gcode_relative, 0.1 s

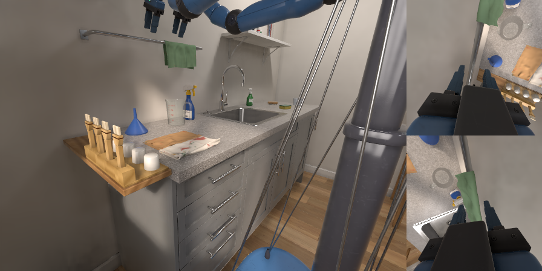R 783 -115 1414, 44 0 -90, 90 1 44, 44. L 780 60 1411, 44 0 -90, -90 -2 -44, 45. Base. Camera -111 647 1199, 64 -70 -31, -74 -68 1

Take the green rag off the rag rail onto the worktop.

M100 (base) 0.0 -24.4 -0.1
